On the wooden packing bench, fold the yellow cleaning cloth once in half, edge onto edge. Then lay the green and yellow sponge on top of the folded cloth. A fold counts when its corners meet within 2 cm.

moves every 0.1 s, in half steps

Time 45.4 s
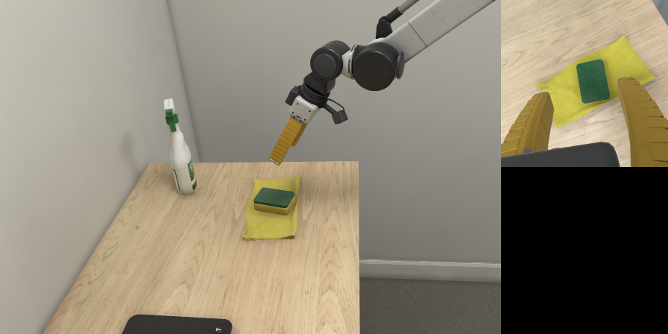C532 R506655509454588514541507591080e617544456

R515468493
R506488497
hold
hold
hold
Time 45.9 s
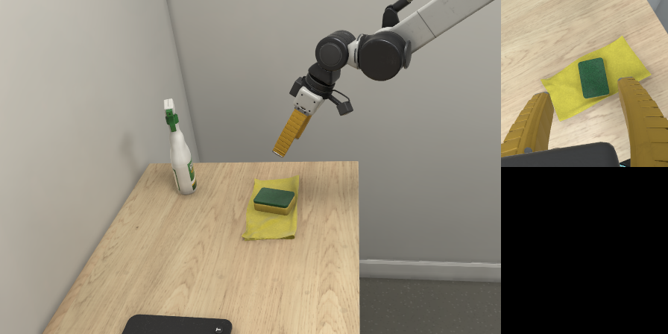C532 R508651508454587514541507591080e620542454

hold
hold
hold
hold
hold
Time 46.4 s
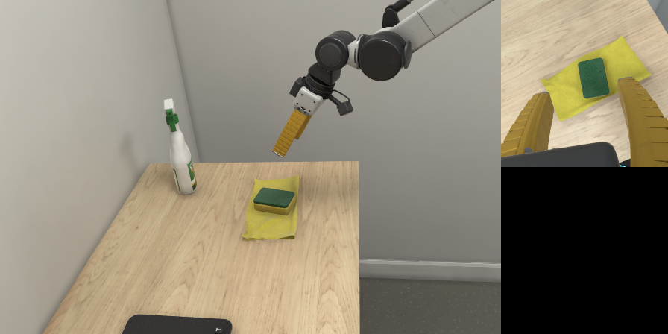C532 R508651508454587514541507591080e620542454

done
